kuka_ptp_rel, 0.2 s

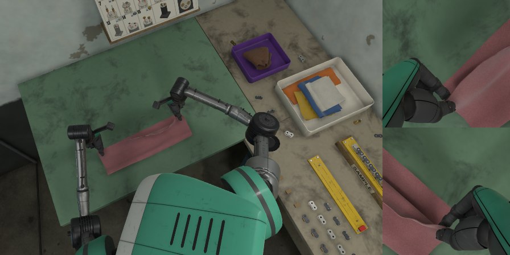R joints 57 42 -61 86 60 -84 30, 497 -200 878, -48 -6 -87, 86 13 -49, 0, tips 15 40 125, 18 52 126, 6 45 63, -10 43 57, -22 42 51. L joints 36 13 -22 86 22 -104 14, 495 151 878, -48 7 -87, -86 12 49, 0, tips 14 -41 125, 16 -54 126, 6 -45 63, -10 -43 56, -22 -41 51. Torso joints 312. Base. Camera -14 -11 2042, 35 -17 -92, -45 -90 0

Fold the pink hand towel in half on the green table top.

R: PTP_REL {A1 0.00, A2 -0.10, A3 0.00, A4 -0.33, A5 0.02, A6 0.07, A7 -0.21}
R: SET_thumb({thumb_x -0.3, thumb_y -2.5, thumb_z 1.7})
R: SET_index({index_x -0.7, index_y 2.4, index_z 1.0})
L: PTP_REL {A1 0.42, A2 -0.17, A3 -0.25, A4 -0.83, A5 -0.18, A6 -0.04, A7 -0.10}
L: GRIP(0.4)
